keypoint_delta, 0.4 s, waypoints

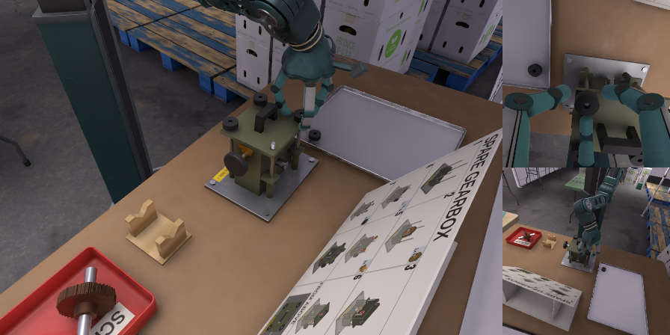R 104 410 566, 0 100 -1, -85 -1 -53, 45, tips 0 -31 153, 27 16 153, -26 15 152. Base. Camera 571, 1 70 71, 100 -1 0

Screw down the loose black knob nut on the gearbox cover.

R500500499500500510500501494t500499500i500500500m500500500 B500500500
